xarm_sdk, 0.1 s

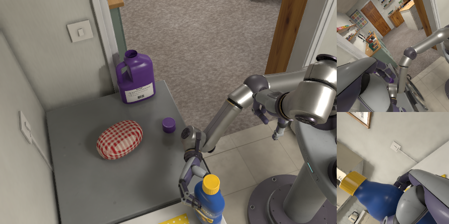R 601 272 1010, -52 85 3, 85 52 0, 59, tips 16 10 137, 26 85 138, 6 86 138, -15 83 134. L 428 187 1265, 4 -1 -100, -21 98 -1, 74, tips 17 -6 137, 27 -96 138, 5 -96 138, -11 -30 88. Camera 703 725 2013, -1 -63 -78, -100 7 -5
right.set_servo_cartesian([600.7, 271.9, 1009.9, -6.3, -88.0, -52.3])
right.set_gripper_position(471)
right.move_thumb(16.0, 10.2, 136.9)
right.move_index(25.5, 84.9, 137.9)
right.move_middle(5.5, 85.6, 138.1)
right.move_ring(-14.7, 83.4, 133.7)
left.set_servo_cartesian([427.7, 186.9, 1265.4, -179.2, 2.2, -167.7])
left.set_gripper_position(593)
left.move_thumb(16.7, -6.2, 136.6)
left.move_index(26.6, -96.2, 138.2)
left.move_middle(5.5, -96.4, 137.5)
left.move_ring(-10.9, -30.5, 88.0)

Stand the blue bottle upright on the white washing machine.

right.set_servo_cartesian([601.0, 273.4, 997.9, -12.1, -87.9, -46.9])
right.set_gripper_position(355)
right.move_thumb(22.5, 57.1, 125.0)
right.move_index(23.7, 59.6, 132.0)
right.move_middle(4.5, 72.2, 134.4)
right.move_ring(-14.6, 76.7, 132.6)
left.set_servo_cartesian([427.5, 186.6, 1265.4, -179.2, 2.2, -167.7])
left.set_gripper_position(594)
left.move_thumb(16.7, -6.5, 136.6)
left.move_index(26.2, -96.5, 138.2)
left.move_middle(5.5, -97.3, 138.2)
left.move_ring(-10.9, -30.1, 87.7)
